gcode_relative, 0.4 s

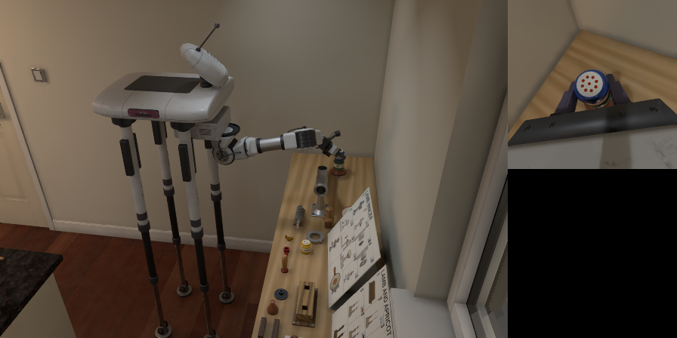R 738 443 104, 56 50 -67, 66 -75 0, 51. Base. Camera 760 -1635 1235, -20 84 -51, 98 22 -3

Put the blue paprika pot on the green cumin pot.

G91 G1 X-0.7 Y-0.3 Z-3.7 A0.0 B0.0 C0.0 S41.3
